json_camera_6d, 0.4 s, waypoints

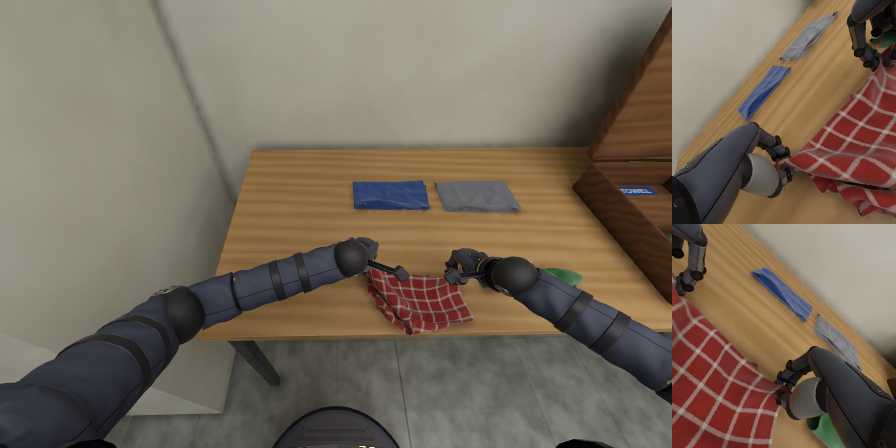R 305 142 714, 0 65 76, -4 -76 65, 0, tips 16 41 123, 24 54 125, 6 54 124, -10 43 56, -22 42 51. L 79 119 733, 1 64 77, -37 72 -59, 0, tips 16 -41 122, 23 -55 124, 7 -55 124, -10 -43 56, -22 -41 51. Base. Head 0 50. Camera 680, 0 -64 -77
{"right": {"position": [0.305, 0.142, 0.714], "rotation": [-0.999, 0.031, -0.026, -0.041, -0.763, 0.645], "gripper": 0.000, "thumb": [0.016, 0.041, 0.123], "index": [0.024, 0.054, 0.125], "middle": [0.006, 0.054, 0.124], "ring": [-0.010, 0.043, 0.056], "little": [-0.022, 0.042, 0.051]}, "left": {"position": [0.079, 0.119, 0.733], "rotation": [0.928, 0.283, -0.241, -0.372, 0.716, -0.591], "gripper": 0.000, "thumb": [0.016, -0.041, 0.122], "index": [0.023, -0.055, 0.124], "middle": [0.007, -0.055, 0.124], "ring": [-0.010, -0.043, 0.056], "little": [-0.022, -0.041, 0.051]}, "base": [0.000, 0.000, 0.000], "head": [0.000, 0.872]}

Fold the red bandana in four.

{"right": {"position": [0.306, 0.129, 0.700], "rotation": [-0.999, 0.032, -0.026, -0.041, -0.758, 0.651], "gripper": 0.000, "thumb": [0.017, 0.049, 0.120], "index": [0.022, 0.050, 0.123], "middle": [0.006, 0.051, 0.123], "ring": [-0.010, 0.043, 0.056], "little": [-0.021, 0.041, 0.051]}, "left": {"position": [0.075, 0.109, 0.716], "rotation": [0.941, 0.261, -0.218, -0.340, 0.730, -0.593], "gripper": 0.000, "thumb": [0.016, -0.046, 0.120], "index": [0.022, -0.051, 0.123], "middle": [0.006, -0.053, 0.123], "ring": [-0.010, -0.042, 0.057], "little": [-0.022, -0.041, 0.051]}, "base": [-0.001, 0.000, 0.000], "head": [0.000, 0.875]}
